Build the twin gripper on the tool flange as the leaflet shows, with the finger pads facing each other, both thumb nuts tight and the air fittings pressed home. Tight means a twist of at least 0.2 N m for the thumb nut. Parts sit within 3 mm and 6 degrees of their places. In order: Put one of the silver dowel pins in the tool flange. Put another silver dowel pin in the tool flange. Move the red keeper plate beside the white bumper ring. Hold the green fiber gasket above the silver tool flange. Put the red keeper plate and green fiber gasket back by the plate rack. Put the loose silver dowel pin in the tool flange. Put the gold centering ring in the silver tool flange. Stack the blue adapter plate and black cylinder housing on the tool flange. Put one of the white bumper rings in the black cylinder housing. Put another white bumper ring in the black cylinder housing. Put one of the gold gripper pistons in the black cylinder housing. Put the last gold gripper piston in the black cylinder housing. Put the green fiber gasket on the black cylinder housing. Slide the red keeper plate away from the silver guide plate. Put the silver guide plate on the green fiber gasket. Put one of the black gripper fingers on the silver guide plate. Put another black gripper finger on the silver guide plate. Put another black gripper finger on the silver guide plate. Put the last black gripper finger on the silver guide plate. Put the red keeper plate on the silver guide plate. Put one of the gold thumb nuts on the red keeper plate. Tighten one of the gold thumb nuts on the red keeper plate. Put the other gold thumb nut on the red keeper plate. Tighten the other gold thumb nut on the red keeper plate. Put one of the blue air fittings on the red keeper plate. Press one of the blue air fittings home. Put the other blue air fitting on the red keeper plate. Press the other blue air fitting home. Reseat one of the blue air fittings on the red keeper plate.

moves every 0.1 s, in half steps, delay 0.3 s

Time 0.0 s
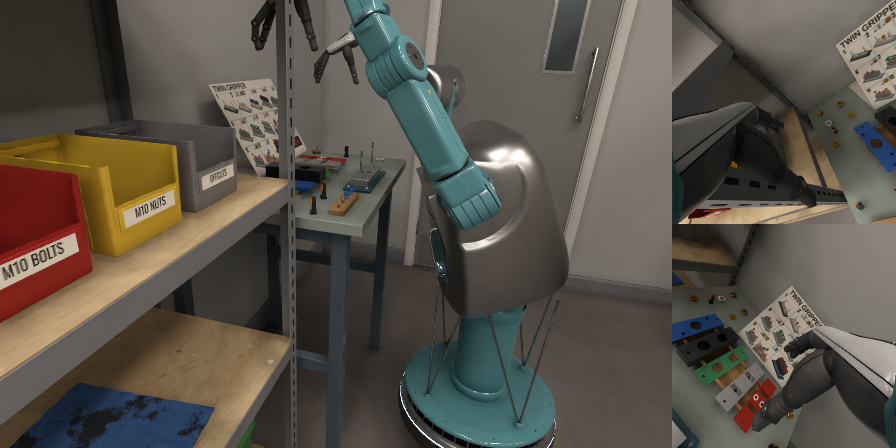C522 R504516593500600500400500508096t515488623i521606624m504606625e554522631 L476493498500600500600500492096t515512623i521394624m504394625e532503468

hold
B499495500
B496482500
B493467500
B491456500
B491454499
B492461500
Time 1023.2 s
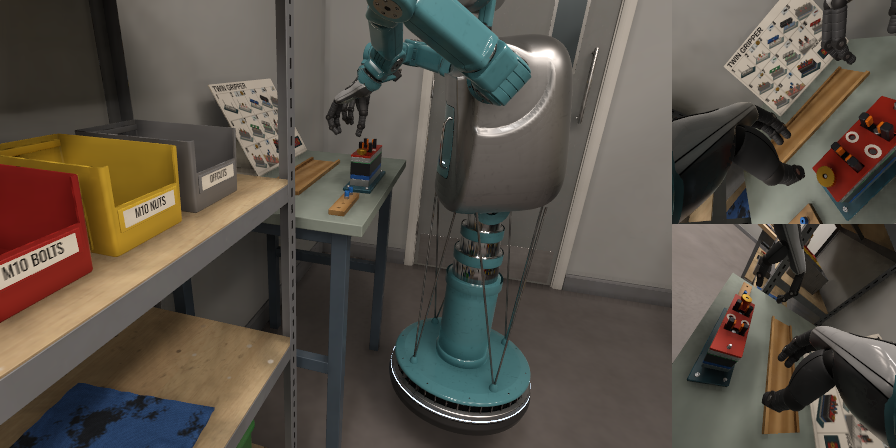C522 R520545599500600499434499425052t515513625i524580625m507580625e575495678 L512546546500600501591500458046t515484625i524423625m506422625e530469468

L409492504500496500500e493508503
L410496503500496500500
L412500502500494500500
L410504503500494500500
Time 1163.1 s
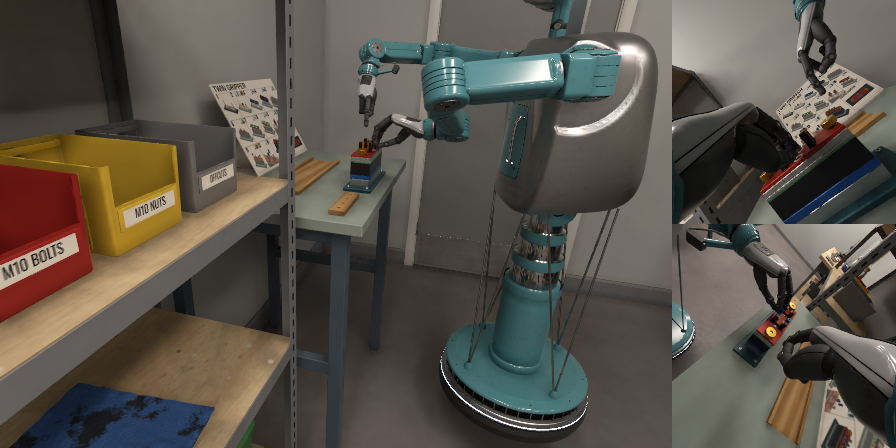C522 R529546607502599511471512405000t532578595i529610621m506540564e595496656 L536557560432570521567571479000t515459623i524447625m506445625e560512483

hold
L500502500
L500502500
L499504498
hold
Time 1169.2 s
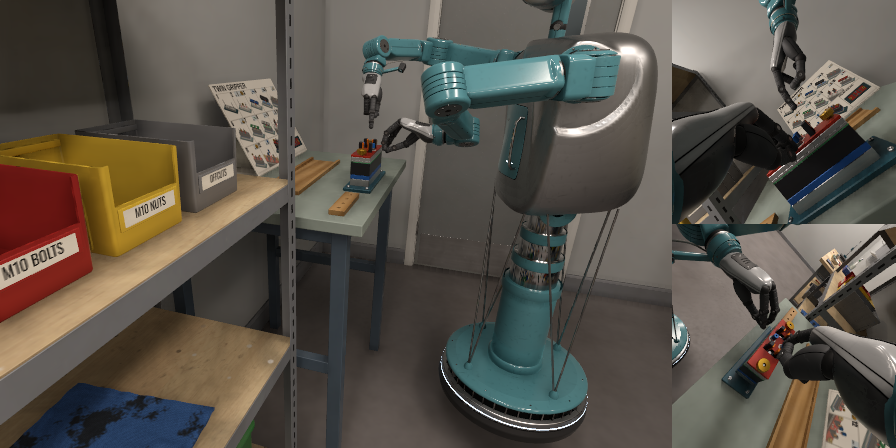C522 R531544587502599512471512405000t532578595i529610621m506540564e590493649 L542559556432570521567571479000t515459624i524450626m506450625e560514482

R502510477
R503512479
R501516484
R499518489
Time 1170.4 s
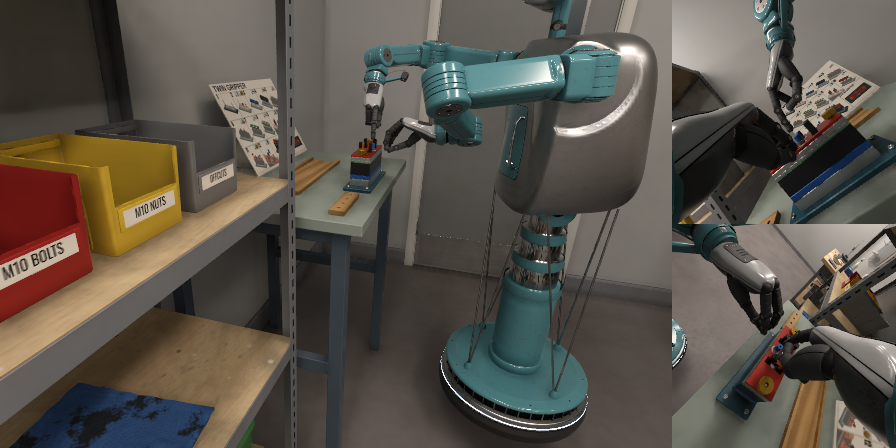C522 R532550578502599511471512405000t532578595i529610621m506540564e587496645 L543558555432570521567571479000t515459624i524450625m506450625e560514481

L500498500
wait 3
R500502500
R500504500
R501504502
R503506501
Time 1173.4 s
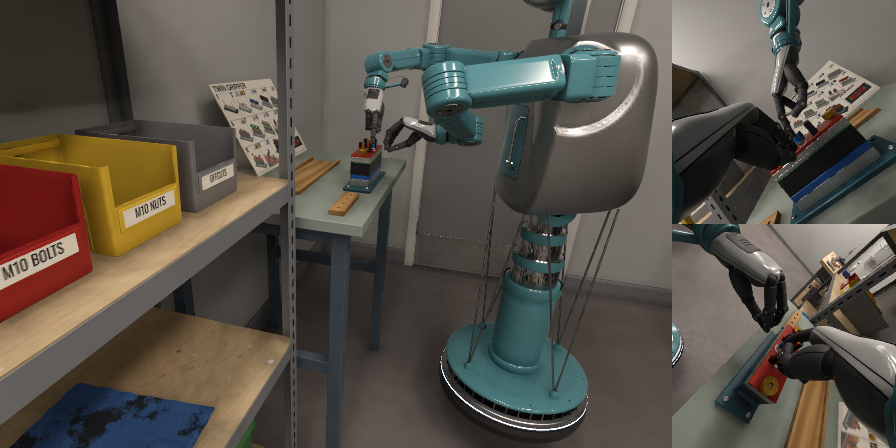C522 R532554577502600509471509405000t532578595i529613620m506540564e587498646 L543558555432570521567571479000t515459624i524450625m506450625e560513481

Ri499493503
hold
hold
R500514504i499494502
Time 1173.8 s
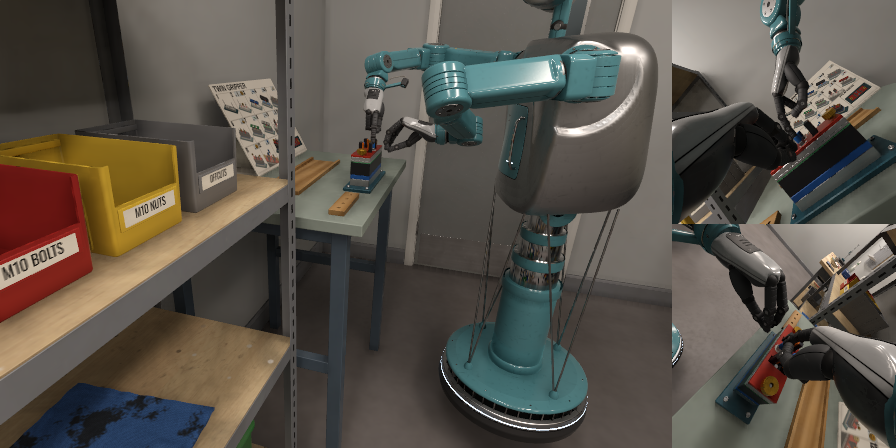C522 R532554577502600509471509405000t532578595i529611620m506540564e587498646 L543558555432570521567571479000t515459624i524450625m506450625e560513481

R501514506
R502514508
R502514508i499493502
R503514507
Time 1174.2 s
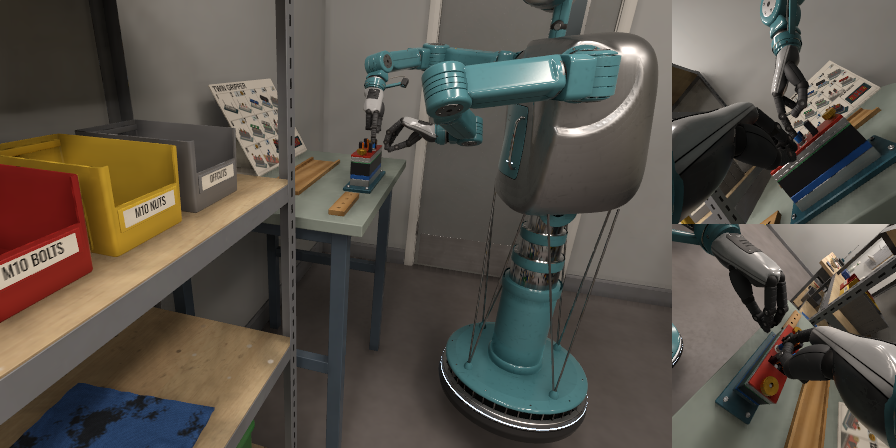C522 R532554577502600508471509405000t532578595i529610621m506540564e587498646 L543558555432570521567571479000t515459624i524450625m506450625e560513481

R503512507
Ri499491503
R501512506
Ri499490504
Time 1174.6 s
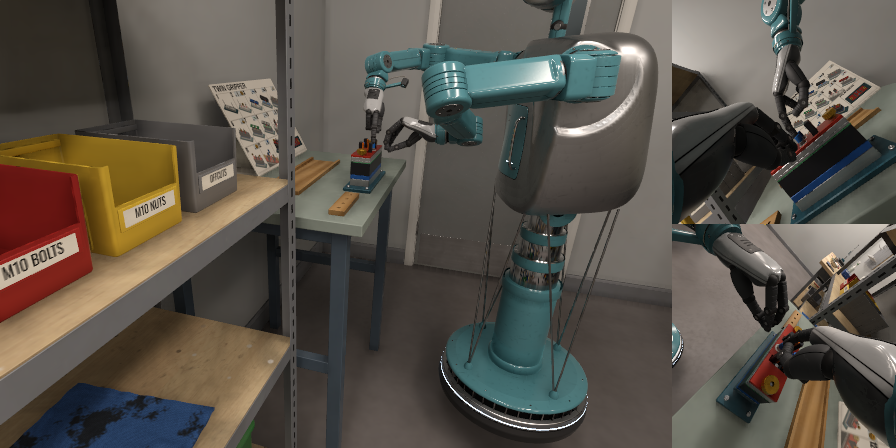C522 R533554578502600508471509405000t532578595i529612620m506540564e588498646 L543558555432570521567571479000t515459624i524450625m506450625e560513481

hold
R502514508i499489504
R502516508
R502518508i499488504
R502522508i499487504
R503524510
R503526510i498486504
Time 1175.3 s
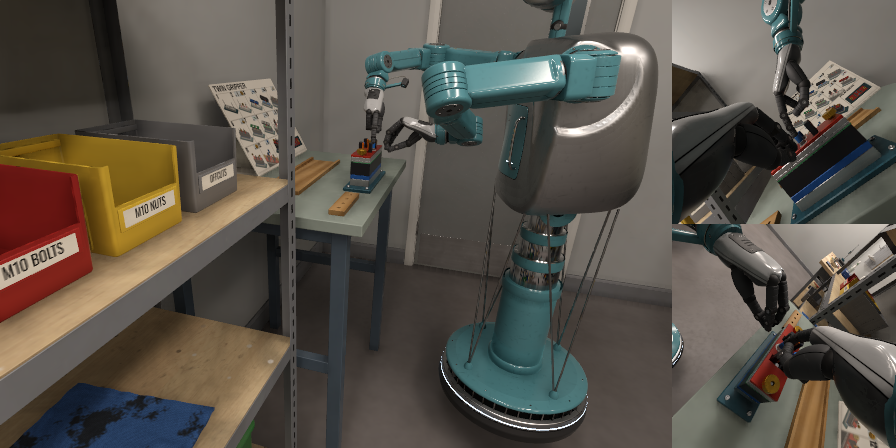C522 R533554578501600508471508405000t532578595i529612620m506540564e588498647 L543558555432570521567571479000t515459624i524450625m506450625e560513481

R503526510i498485505
R503526510
R503526510i498484505
R503526510i498483505
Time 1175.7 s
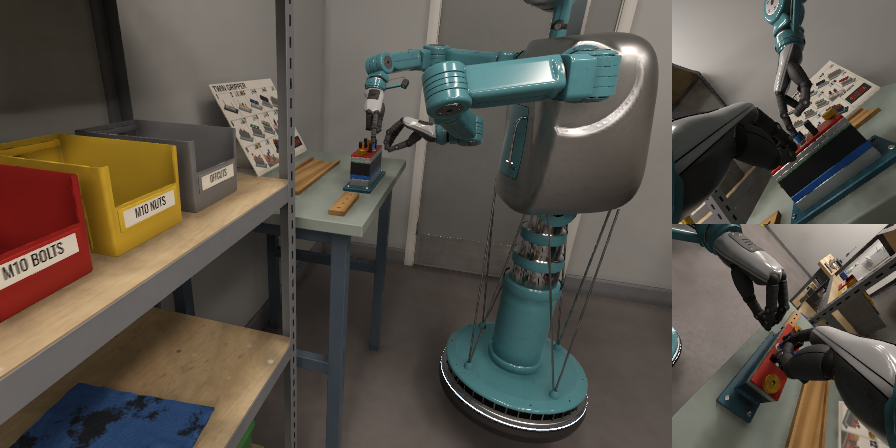C522 R533555578501600507471507405000t532578595i529613620m506540564e588499647 L543558555432570521567571479000t515459624i524450625m506450625e560513481

Ri498482505
Ri498481506
L498500501
R503520510i498481506
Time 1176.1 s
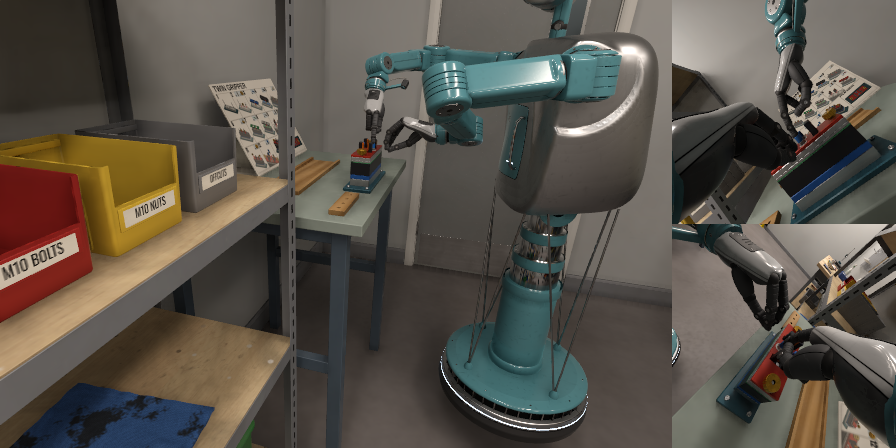C522 R533555579501600506471506404000t532578595i529613620m506540564e589499648 L543558555432570521567571479000t515459624i524450625m506450625e560513481

R502516508i498480505
R503512505
R503508505
R501502506i498481505
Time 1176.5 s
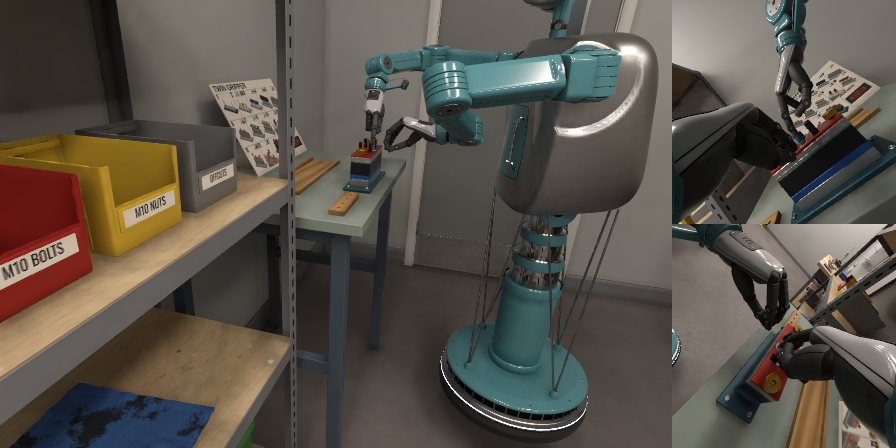C522 R533555578501600507471507405000t532578595i529612621m506540564e588499647 L543558555432570521567571479000t515459624i524450625m506450625e560513481

R500498504
R500494504
R500490504
R501486506
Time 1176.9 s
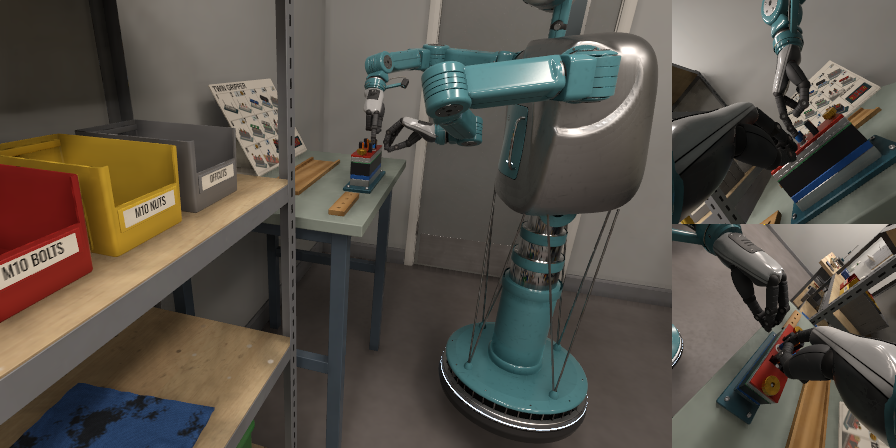C522 R533555578502600509471509405000t532578595i528610621m506540564e588499646 L543558555432570521567571479000t515459624i524450625m506450625e560513481

R502478508i499485503
R501478506i500496501e503482501
R498480501i501513497
R499480507i501515496
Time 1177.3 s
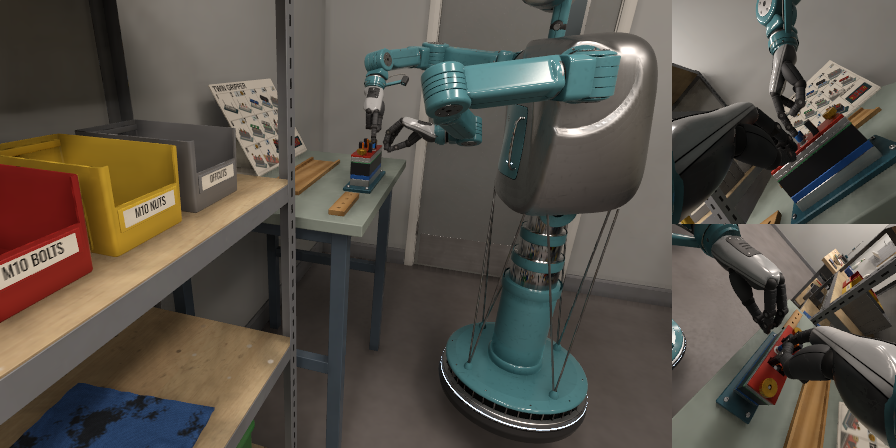C522 R533552578502599511471512405000t532578595i527596625m506540564e587496645 L543558555432570521567571479000t515459624i524450625m506450625e560513481

R498476519i501510497
R498480528i501506498
R496486533
R495492536 L500498500498500496500
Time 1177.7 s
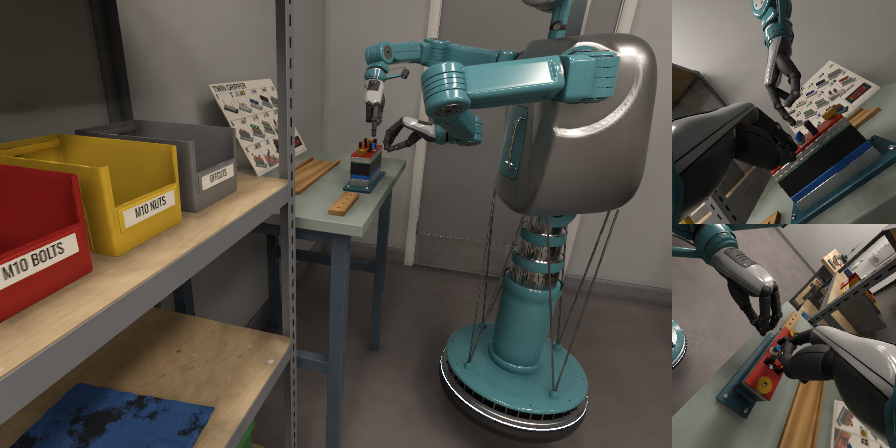C522 R533547579502599511471512405000t532578595i528606623m506540564e588493646 L543558555432570521567571479000t515459624i524450625m506450625e560514481

R496496538 L498494501497500493500
R496500538 L496490502497500488500
R497502535 L495486503497500484500e501474488
R497502535 L495484504495500480500t500498499i500501500m500501499
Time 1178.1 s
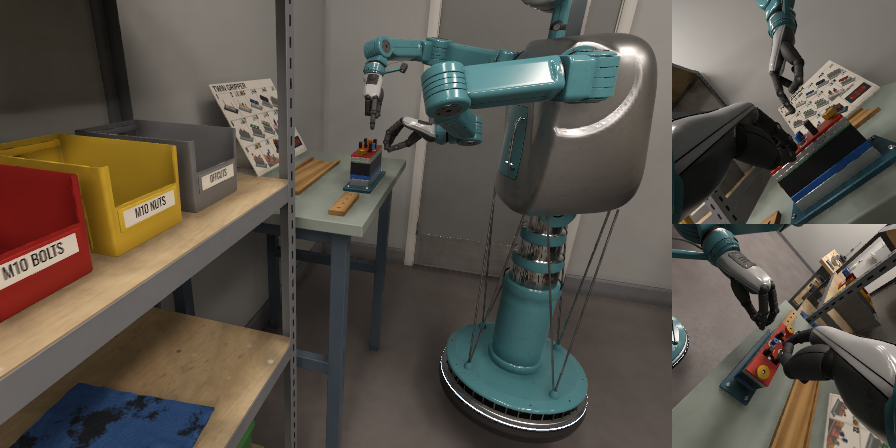C522 R532544585502599511471511405000t532578595i529609622m506540564e590494649 L543558555433571520568570479000t515459624i524450625m506450625e560513481

R497504535 L494484505492500479500t500502500i500495501m500496500
R495506536 L491484504492500479500t500507500i501489501m500491500
R495506536 L489484505494500478500t500508500i501490500m500491500
R497506535 L492486506495500480500i500492500m500493500
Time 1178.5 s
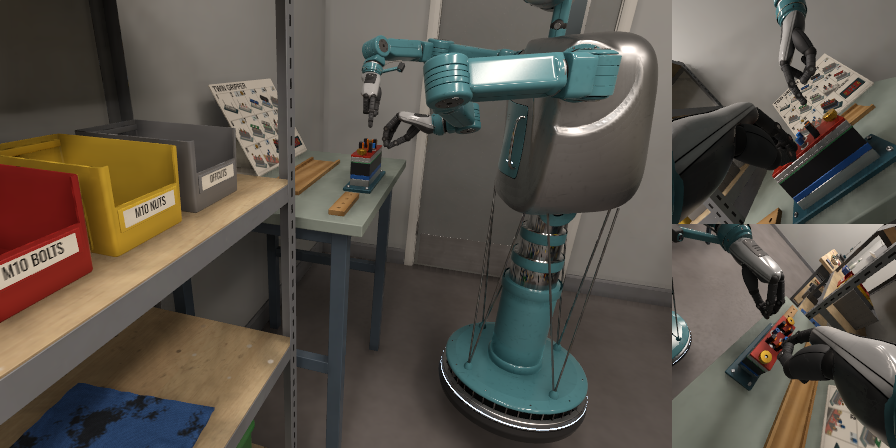C522 R531544593502599511471511405000t532578595i529610622m506540564e592494652 L543555556441579518575562477000t515459624i524450626m506450625e560509479

R498504537 L490486507495500480500t500503500i500498499
R498504532 L488488508494500478500e501474497
R498504523 L486488507494500478500
R498502514 L486490509493500481500
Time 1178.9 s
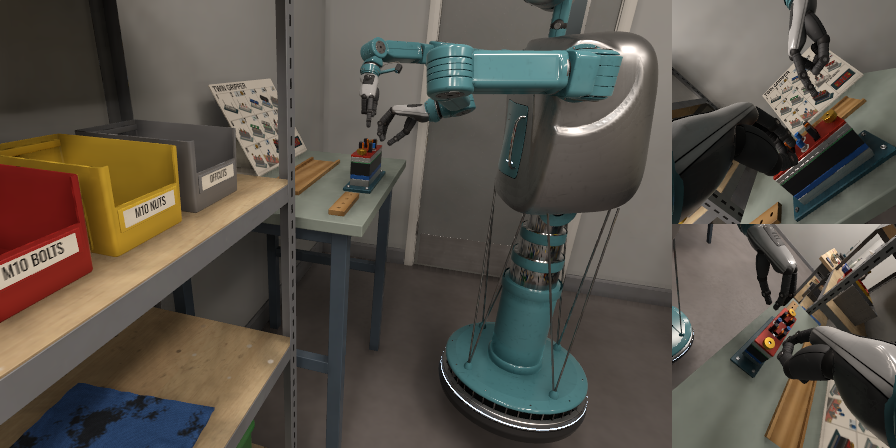C522 R530546602502599511471511405000t532578595i529610622m506540564e595496655 L541552557456589513585546474012t515467624i524439626m506440625e560503476

L486492509493500481500
L486494509494500478500
L484496508494498478500
L485498510495498480500
